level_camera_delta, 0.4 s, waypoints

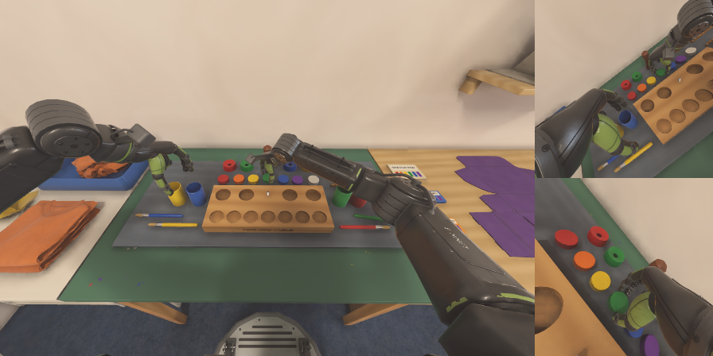R 4 490 502, 0 100 -1, -35 1 94, 38, tips 14 18 124, 24 71 125, 6 70 125, -10 43 56, -22 42 51. L -228 327 324, 16 99 -5, -18 -2 -98, 71, tips 15 -3 124, 24 -89 126, 6 -89 125, -10 -40 65, -22 -39 60. Base. Head 0 45. Camera 531, 0 71 71, 100 0 0

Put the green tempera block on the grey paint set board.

R507412495500501500541t500482500i500523500m500524500r500498506l501498505 L500500499500500500501t500501500i500499500m500500500r500500500l500500500 B500500500
